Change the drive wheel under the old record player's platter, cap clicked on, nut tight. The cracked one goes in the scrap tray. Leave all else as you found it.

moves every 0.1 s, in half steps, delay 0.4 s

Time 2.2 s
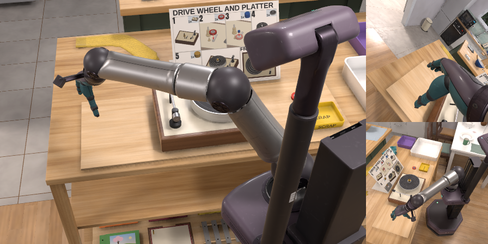C545 R429725500500600500452500588096t515488623i521606624m504606625r487607622l472604602e523662436

R503498499
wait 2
R503500499e496490498
Re495482497
Re493474496
Re490472497
Re490468497
Re488464496
Re487460495
Re484460496
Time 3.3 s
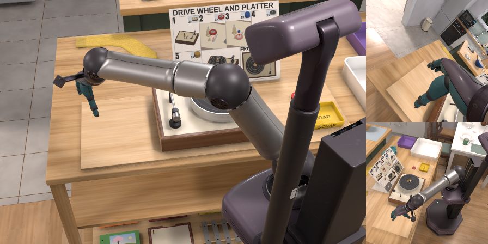C545 R429725500500600500452500588096t515488623i521606624m504606625r487607622l472604602e522660435

Re484460496
Re484460496
Re482460495
Re481460497
Re481462497
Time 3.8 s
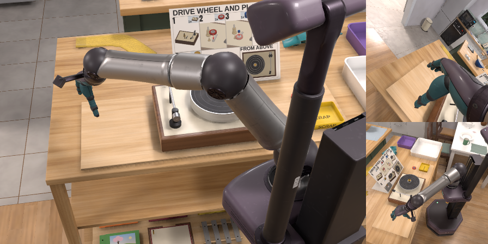C545 R429725500500600500452500588096t515488623i521606624m504606625r487607622l472604602e519650435

Re481466497
Re484470496
R503496499e486474497
Re488480498
Re490484497
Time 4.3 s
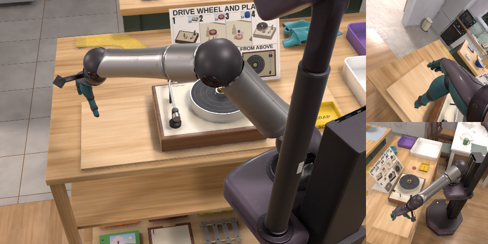C545 R429725500500600500452500588096t515488623i521606624m504606625r487607622l472604602e517643434

R503496499
hold
hold
hold
B499502500
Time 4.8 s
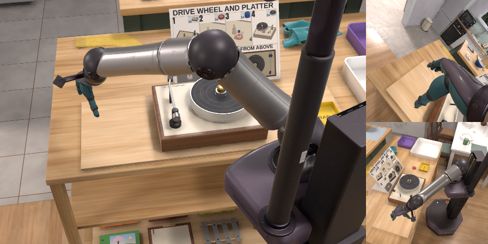C545 R429725500500600500452500588096t515488623i521606624m504606625r487607622l472604602e514638434

B493509500
B484521500
B476533500
B470541500
B468544500
B470541500
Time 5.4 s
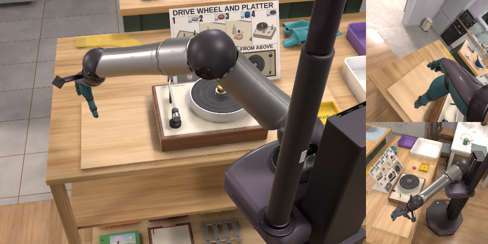C545 R427725496500600500452500588096t515488623i521606624m504606625r487607622l472604602e511637429

B476533500
B484522500
B493509500
hold
hold
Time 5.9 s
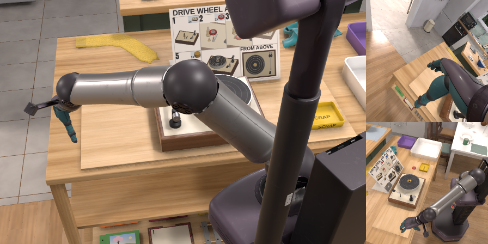C545 R415725470500600500452500588096t515488623i521606624m504606625r487607622l472604602e500637405

hold
hold
hold
hold
hold
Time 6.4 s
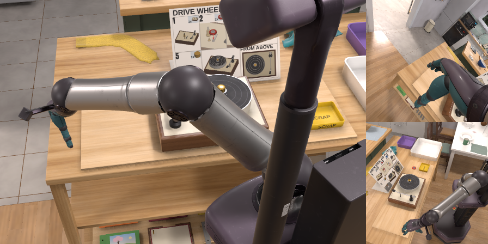C545 R415725469500600500452500588096t515488623i521606624m504606625r487607622l472604602e499637403

R503498499
Rr500499500
Ri501500500m501500500r500480501l501492504
Ri502500500m502500500r501448487l503463506
Ri502500500r502438457l507439486
Rr502460447l506448460
Rl504475456
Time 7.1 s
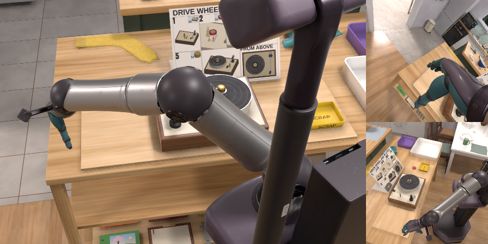C545 R414725468500600500452500588096t515488623i521606624m504606625r487605622l472604602e499637402

Rr501499488l500497475
Rr500500498l501500492
Rr500500498l501500498
R506498506r500500498l500500498
R515498519500504500500r500500498l500500498
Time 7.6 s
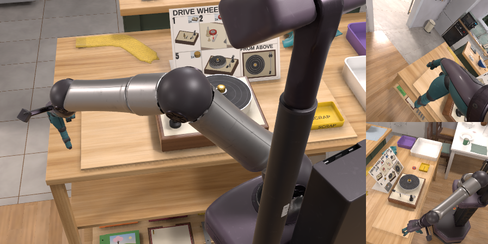C545 R414725468500600500452500588096t515488623i523606624m506606625r490540569l479538567e499637402

R527498542500506500500r500500498l500500498
R544500567500512500500l500500498
R561500589500514500500e509490546
R580500609500518500500e514486558
R599498624500522500500e523482567
R619500634498526499500e526482571
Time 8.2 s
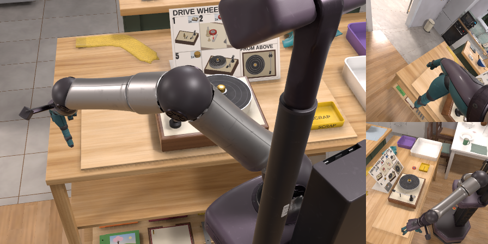C545 R416725471500600500453500588096t515488623i523606624m506606625r490540567l479539561e499637403

R636500639500528500500e534482573
R653502641500528500500e542480575
R670500637500530500500e549480574
R681500629500530500500e555480571
R690500616500532500500e561480564
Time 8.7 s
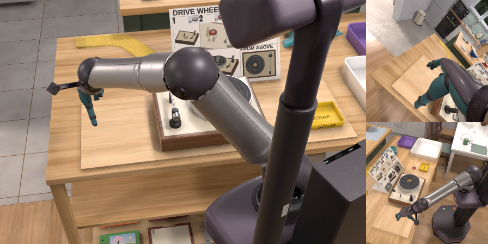C545 R436726498501600499468501595096t515488623i523606624m506606625r490540566l478539560e504633419

R694500600500530500500e565480557
R695498585500530500500e567480549
R690498568502528501500e567482540
R680500554502526501500e566484533
R667500540502524501500e561486526
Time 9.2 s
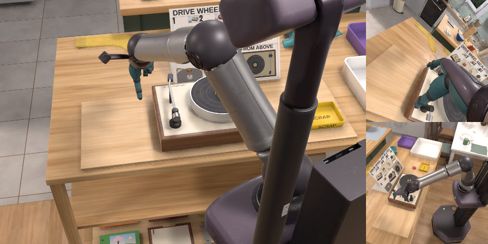C545 R472726526500600499490501599096t515488623i523606624m506606625r490540566l478539560e517628433

R651500527501522498500e555488520
R633498519501520498500
R611498510501516498500
R588498506502512501500
R564498500502508501500
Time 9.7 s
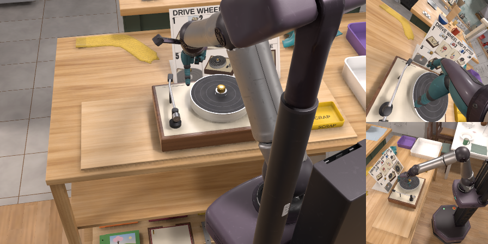C545 R507726538500600499508501600096t515488623i523606624m506606625r490540566l478539560e528625439

R541498499500506500500
hold
hold
hold
hold
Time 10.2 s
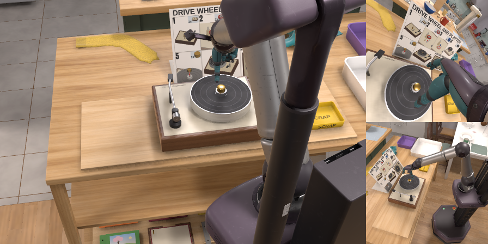C545 R530726541500600500519500598096t515488623i523606624m506606625r490540566l478539560e536623441

R501500498
hold
hold
R504498497
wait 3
R501500498500502500500t500501500i500499500m500499500
R501502498500510500500t500512501i500485501m500488500
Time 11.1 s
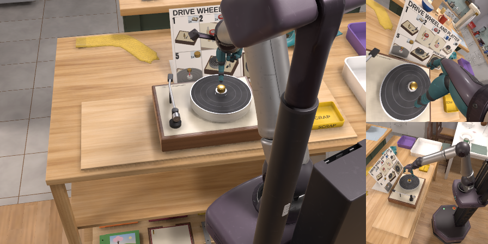C545 R532726541500600500521500598096t515488623i523606624m506606625r490540566l478539560e537623441

R501504498500524500500e470508500
R501510498500548500500t500514501i501487500m500488500e442520503
R501514498500572500500t500511500i501489500m500488500
R501516498501596498500t500511500i500488500m500488500
R501518498501612498500t500512500i500495500m500488500
R498520499501622498500t500505500i500495500m500495500
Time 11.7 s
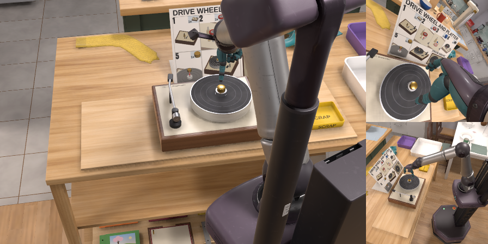C545 R533727541500600500526500597082t515497624i523593625m506597625r490540566l478539560e535624441

R496522498501626498500t500503500m500495500
R496524498500626500500t500498500i500499500m501500500
R497526496500626500500t500510499i499495500m500494499r500500499l501500499
R499526497497626501500t500503500i500499500m500499500r500501500
R499526497497624501500t501512498i499493499m500493498r500501499
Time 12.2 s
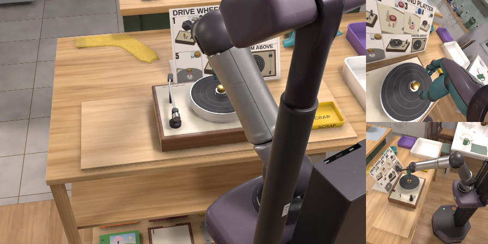C545 R533730541500600500581500558051t515514625i524580625m506580625r490540566l478539560e515634445

R499524497497614501500t500498500i500502500m500501500r500500501
R502520496497600501500
R503514495499576502500l500500501
R505510496499554502500
R504504497498530504500
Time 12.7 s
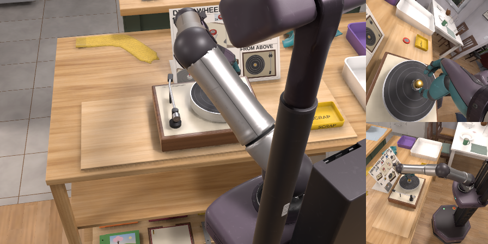C545 R532735540500600501595500470040t515520624i523575625m506575625r490540565l479539559e506654462

R503502499t500499500
R501500498499504502500
R501500498
hold
hold
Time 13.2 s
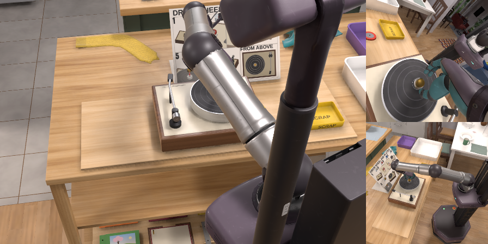C545 R532739540501600500566499425045t515517624i523577625m506577625r490540566l479539560e511664473

R503506499
R504514500
R504526500
R504534500
R503530499
R503520499
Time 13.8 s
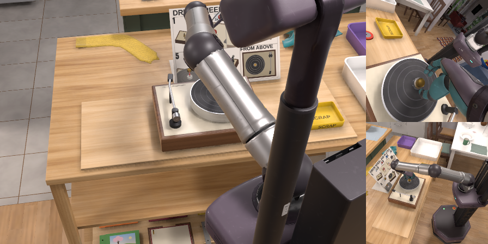C545 R532739540500600500565499424046t515516624i523577625m506577625r490540566l479539560e512665474

R501508498
hold
hold
R501500498
hold
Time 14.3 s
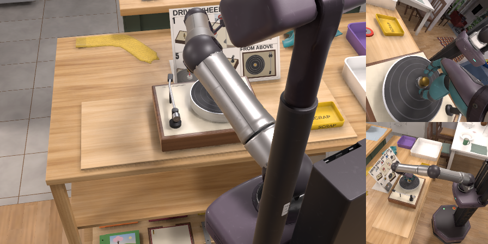C545 R532745540500600499565499424046t515516624i523577625m506577625r490540566l479539560e511668475

hold
Rt500512500i500488500m500489500
hold
Rt500511500i500488500m500489500
Rt500503500m500495500
Rt500499500i500499500m500501500
Rt501514496i499492497m500493497r500500498l500500498
Rt503529489i498485495m499486494r500500497
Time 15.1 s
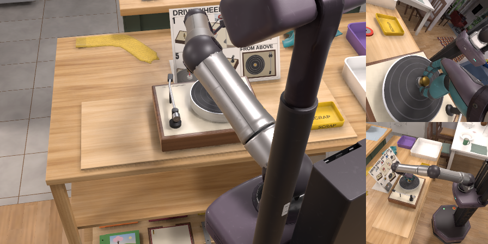C545 R532745540500600500565499424029t515525624i523568626m506569625r490540566l479539560e511668475

Rt504535484i497481493m499482492r500500497l501500497
R503498499502496501500t504532485r500500497l501501497
R501496498502486501500t503531487m500483493r500500497
R501496498502470501500t503528489i498484495m500485494r500500497l501500498
R501496498500450500500t502525491i499486495m500487495r500500497l500500498
R501496498500428500500t500520493i499489496m500490496l500500498
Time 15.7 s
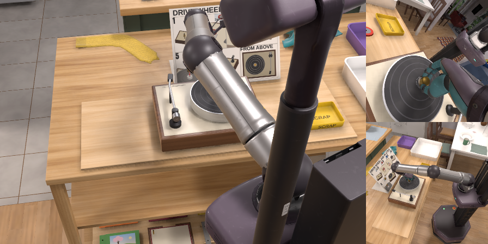C545 R532746540500600499565499424018t515531623i523563625m505564625r490540563l479539557e511668475

R501496498500412500500t499515495i499491497m500492497r500501497l500500498
R501496498502400501500t499512496i499494498m500494498l500501498
R501496498502396501500t499511497m500495498
R500496500500394500500t500512497m500494498r500501499l500501499
R500496500501392498500t500515496i499493498m500493498l500501499
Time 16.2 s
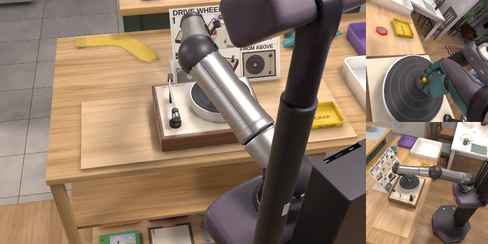C545 R532746540500600500582500443018t516530624i524562625m506564625r490540559l479540554e507664471

R501496498501392498500t501518494i499492497m500492497r499501499
R500496496503394499500i499492498r499501499l500501499e535428451
R502496496502394501500t501518495m500491497
R502496496502394501500i498492498r500501499
R501496498500394500500
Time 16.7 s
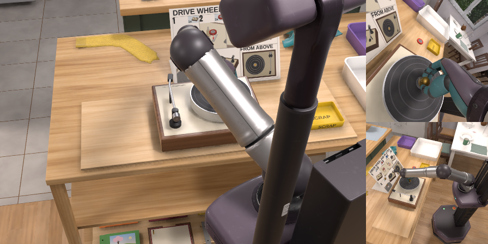C545 R532745540500600499599500515019t515529624i524562625m506564625r490541557l478541552e504651456

R501498498500394500500t500515496i498493498m500493498
R502498496499402502500t499513496i499493498m500494497
R502498496501414503500t499511497i499494498m500495498
R503498499501426503500t499510497i499495498
R503498499501432503500t499509498i499495499
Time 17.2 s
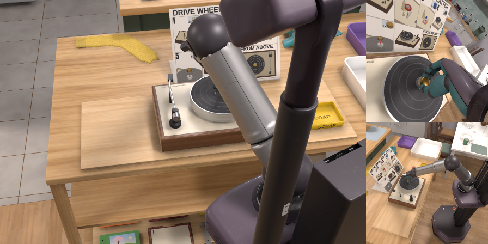C545 R532745540500600500559500581019t516529624i524562625m506564625r490543556l478542551e515636449

R503498499501436503500t499511497i499494499e647494531
R503498499499438502500t500514496i499493498m500493498e652506530
R503498499500440500500t500513496
R503498499499434502500t500512497i499495498m500494498
R503498499499430502500t500511497e680556529
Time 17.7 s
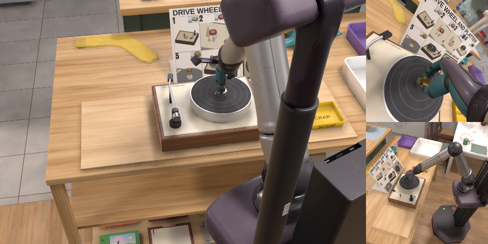C545 R531745540501600499499501600019t515529624i524562625m506564625r490543556l478542551e542628454

R503498499498424504500e682578530
R503498499498414504500t500513497e676606531
R504496500498404504500t500515496i499494499m500494498e664628536
R504496500500396504500t501516496m500493498e634640542
R504496502500394504500
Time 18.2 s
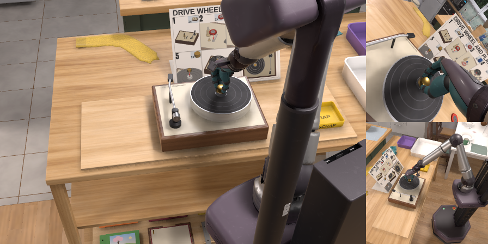C545 R531745540502600500453501588019t515529624i523562625m506564625r490543556l478542551e574632459

R504496502498394504500t500514496m500494498
R502496501496394503500t499512497i500496499m500496499
R502498501497394501500t497509498i500497499m500498499
R502498501497394501500t497507498i500498499r500500501l501500501
R502498501497394501500t497505498m500499499r500500502l501499502
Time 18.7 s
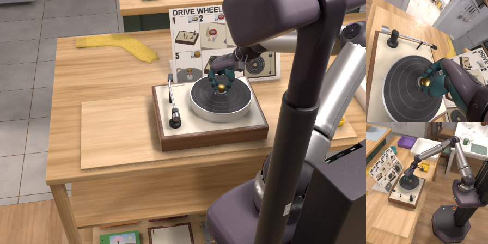C545 R532745540501600501405501530019t516528625i523562626m506563625r490543556l478542551e606661469

R501498498497394501500t497504499r500499503l501499503
R501498498497394501500t497506498i499496499m500497499r500499503e411550561
R501498498498396499500t497510497i498493498m500495498r500500501e405542554
R501498498498404499500t499516495i498490497m500492497r500501499l500500499e408532544
R499498497496416498500t499517495i498489497m500491497r500501498e418520533
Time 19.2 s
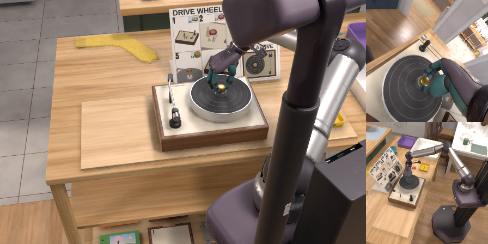C545 R532745540500600501411501454021t516528624i525564626m506564625r490542557l479541552e597677483

R499498497496436498500t499518494i498488496m500490496r500501498l500501498e438512523
R499498497498458499500r500501498e458508514
R500498496498478499500t499517495i498489497
R501498498498490499500t499516495i498490497m499491497
hold
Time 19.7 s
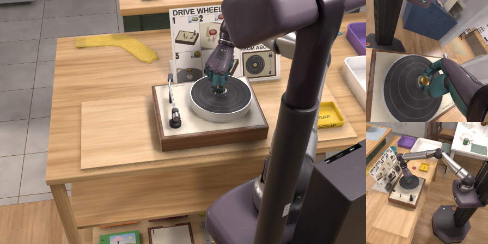C545 R532745540499600501463501407019t516530624i524564626m506564625r490542558l479541553e581682491

Rt499515495m500492497
Rt499514496i498491497
Rt499512497i499492498m500493498
R499498497500504500500t499506499i499496499m500497499
R499498497500506500500t500500499i499500500m499500500
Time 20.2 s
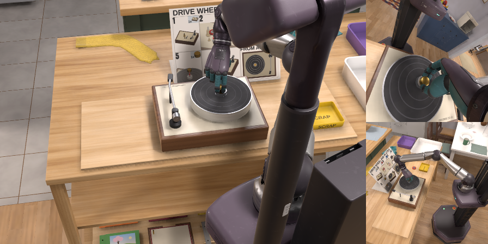C545 R532745540500600500477500403019t515530624i524563626m506564625r490543556l478542551e578683492

R499498497500508500500t500498500i500502500m500502500
R499498497498510499500t500496500i500504500m500504500
R499498497498518499500t500488500i500512499m500511499r500499502l500499502
R502498496498528499500t500488500i500514499m500511500r500499504l500498503
R505498496500552500500t500492500i500508500m500507500r500498506l501497504
R505498496500582500500t500498500r500500504l500499505
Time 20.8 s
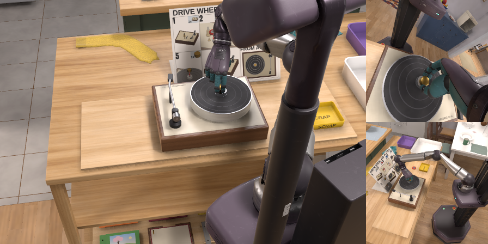C545 R532745540500600501475501403023t515528624i524566626m506566626r490543556l478542551e578683492

R504500497500610500500i499499500r499500503e602478455
R502498496499630502500r500500502l500500503
R500496496501640503500i500499500r500500502
R500496496501646503500
R500496496501648503500r500499501
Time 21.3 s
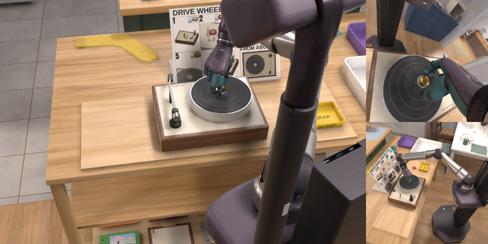C545 R532745540501600500449501414047t515516624i524578626m506577625r490541562l479539556e585681490

R500498496501648503500r500499501l500500501
R498498495501642503500
R498500495502634501500r500499501
R500500496502622501500
R502496496504602502500
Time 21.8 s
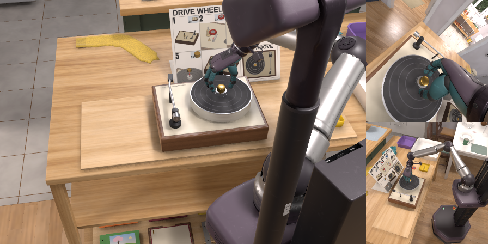C545 R532745540502600500400502497046t515517624i524577626m506577625r490541565l479539559e605668474

R504494500504582502500e345412467
R504492500504570500500e350436471
R503494499503564499500e344452473
R500494500503562499500e337466469
R500494500501562498500e337482469
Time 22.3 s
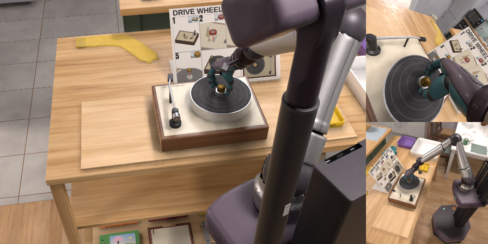C545 R531746539500600498444501583046t515517624i524577626m506577625r490540566l478539560e579634460

R500494500501562498500e345494467
R500492500501562498500e358504469
R500494500501562498500e375512471
R502494501501576498500e372526472
R502496501501596498500e367540476
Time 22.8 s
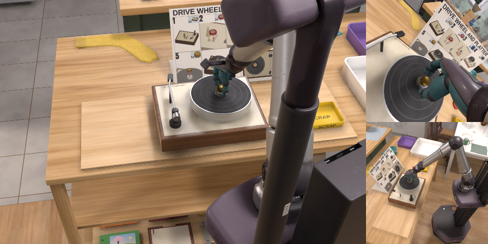C545 R532746540499600499484501599046t515517624i524577626m506577625r490540566l478539560e554628456

R500496500502614496500e372554485
R500496500502630496500e387566503
R500496500502640496500e407578525
R498498499499646497500
R497498496498646499500
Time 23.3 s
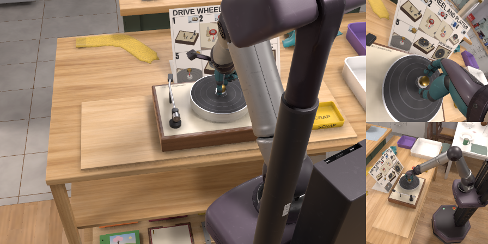C545 R532745540499600499536502593046t515517624i524577626m506577625r490540566l478539560e527631450

R497500496498646499500
R499500497498644499500
R499500497497636501500
R499500497497618501500
R500498496497588501500
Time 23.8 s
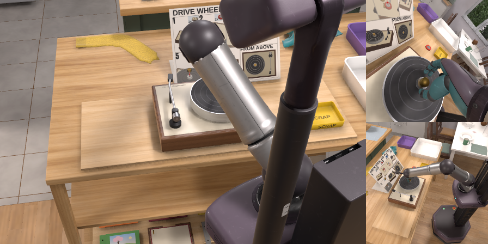C545 R532745540499600501598500520046t515517624i524577626m506577625r490540566l478539560e508647456

R502498496497558501500
R501498498497532501500
R501500498
hold
hold
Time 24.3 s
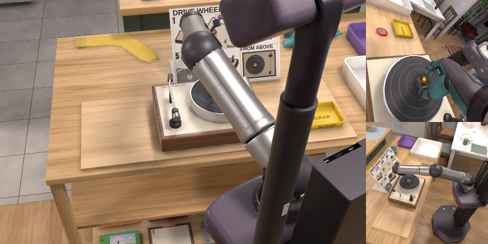C545 R532745540501600501574500433046t515517624i524577626m506577625r490540566l478539560e511663473

Rt500503500i500496500m500496500
Rt500512500i500488500m500488500
Ri500487500m500488500
Rt500510500i500494500m500494500
Rt500502500i500496500m500496500
